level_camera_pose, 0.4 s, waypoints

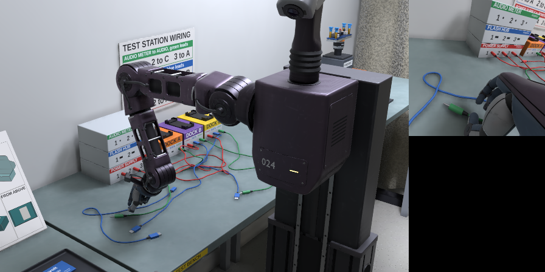R -216 761 1340, -45 89 -7, -15 0 99, 8, tips 14 25 90, 15 54 92, 5 36 62, -8 34 56, -18 33 50. Base. Camera 1642, 0 37 93, 100 -1 0
R446690585455589493485500599008t500500500i500500500m500500500r500500500l500500500 B500500500

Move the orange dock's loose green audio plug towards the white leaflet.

R442699586455589493485500599008l500500501
